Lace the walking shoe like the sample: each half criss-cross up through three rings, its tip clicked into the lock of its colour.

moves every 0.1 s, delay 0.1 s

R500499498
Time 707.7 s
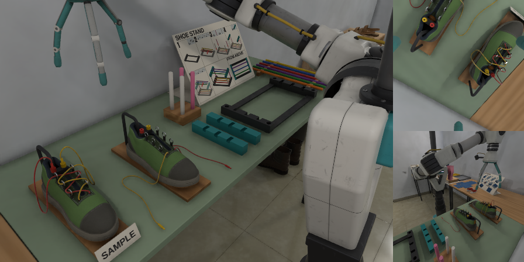C533 R444573427500600500439500421175t500404700i583548700m417548700e522539455

hold
R500500498
Re500499500
hold
Re502496501
Re503495501
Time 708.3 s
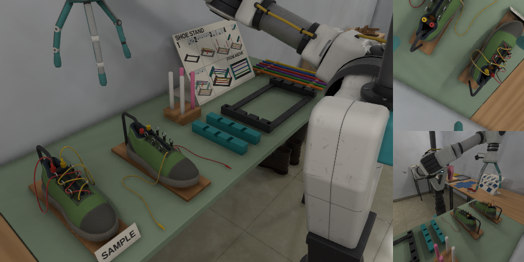C533 R444573427500600500439500421175t500404700i583548700m417548700e523538455

Re503493501
R501501499e504493502
Re504492502
Re504491502
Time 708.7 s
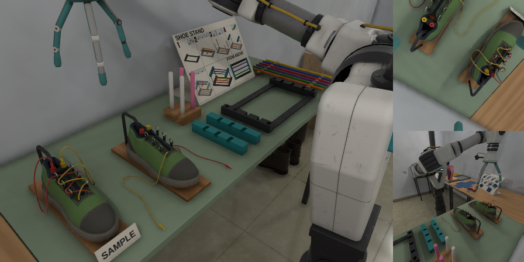C533 R444573427500600500439500421175t500404700i583548700m417548700e524536455

Re503489502
Re503489502
Re504489502
Re503489502
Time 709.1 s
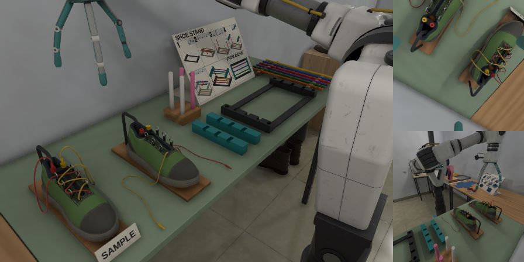C533 R444573427500600500439500421175t500404700i583548700m417548700e525532456

Re503488502
Re503487502
Re503486503
Re503486503
